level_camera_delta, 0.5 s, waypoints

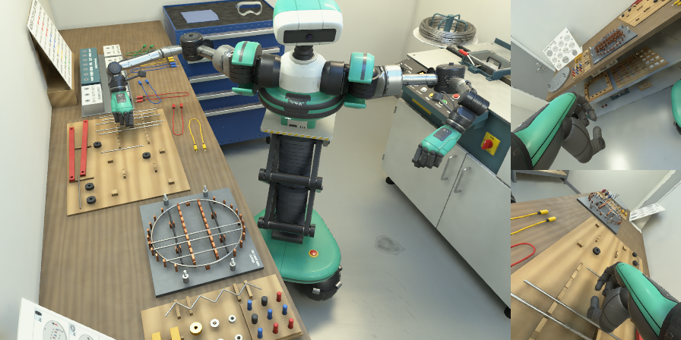R -480 908 1403, 0 100 1, 35 1 -93, 3, tips 18 33 106, 18 61 108, 6 43 74, -10 40 66, -22 39 60. L 516 771 987, -1 100 -1, 86 1 50, 5, tips 18 -32 106, 18 -61 108, 6 -44 74, -10 -41 66, -22 -39 59. Base. Camera 965, 1 63 78, 100 -1 0

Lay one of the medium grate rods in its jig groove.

R495534535528505486501t500500500i500500500m500500500r500500499l500500500 L499500500501501500501t500501500i500501500m500500500r500500500l500500499 B500500500
